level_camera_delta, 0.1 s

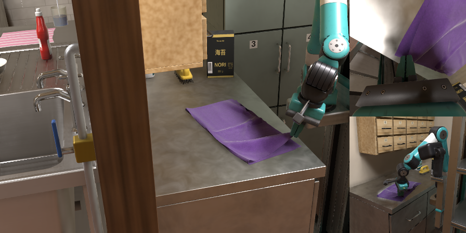R 323 638 1123, -27 95 13, -90 -30 31, 1. Camera 690, -2 46 89, 100 5 0

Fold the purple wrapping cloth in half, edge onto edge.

R508520495501500503499
